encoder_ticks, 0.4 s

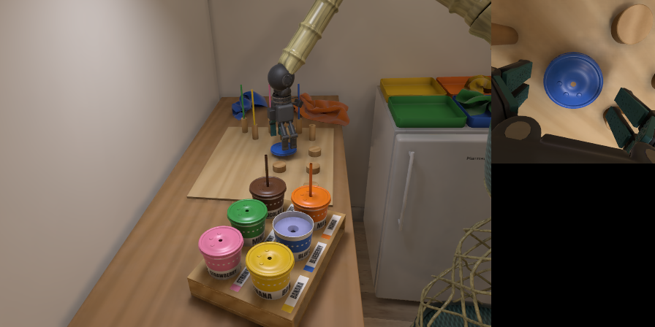R joints 129 30 18 105 -56 -40 9, 727 -298 857, 0 0 -100, -47 88 0, 111. Torso joints 635. Camera 555 854 1438, 23 -84 -49, -97 -22 -8
3512,2387,2255,3241,1407,1589,2152,111,635

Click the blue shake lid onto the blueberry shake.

3481,2381,2253,3233,1389,1615,2165,111,635
